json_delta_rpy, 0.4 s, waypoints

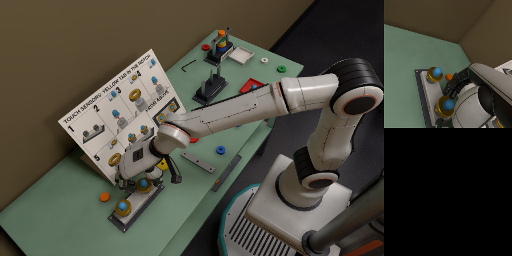R 498 345 914, 0 -3 -100, 75 66 -2, 60, tips 21 26 176, 34 107 178, 9 107 178, -14 57 94, -30 55 84. Camera 134 556 1749, 35 -47 -81, -82 -57 -2

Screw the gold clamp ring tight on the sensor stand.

{"arm": {"position": {"x": -0.1, "y": 0.4, "z": 0.3}, "rotation": {"roll": 0.9, "pitch": 0.5, "yaw": 25.1}, "thumb": {"thumb_x": 0.1, "thumb_y": -0.5, "thumb_z": 0.1}, "index": {"index_x": -0.2, "index_y": 0.4, "index_z": 0.0}, "middle": {"middle_x": 0.2, "middle_y": 0.6, "middle_z": 0.1}, "ring": {"ring_x": -0.1, "ring_y": 0.3, "ring_z": -0.7}, "little": {"little_x": -0.3, "little_y": 0.7, "little_z": -0.8}}}
